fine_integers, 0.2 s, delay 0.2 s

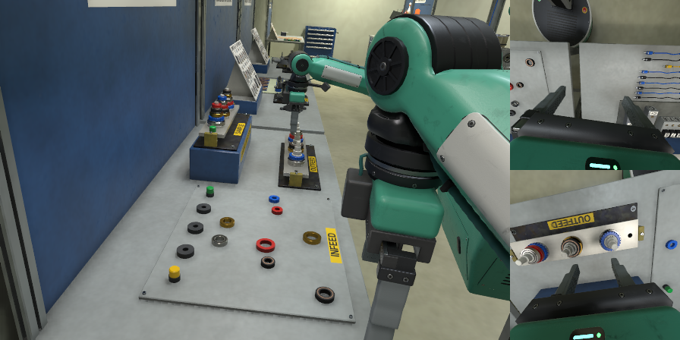R 524 -557 160, 0 -1 -100, -15 99 -1, 62. L 320 387 293, 0 -1 -100, 0 100 -1, 110. Camera 380 703 537, 19 -90 -40, -97 -24 7
52433,-55664,16036,2434,-31307,161,6184,31966,38702,29332,17,-31411,87,11000

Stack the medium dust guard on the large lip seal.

51936,-45231,15609,2447,-31269,47,6184,31952,38709,29334,11,-31416,111,11000
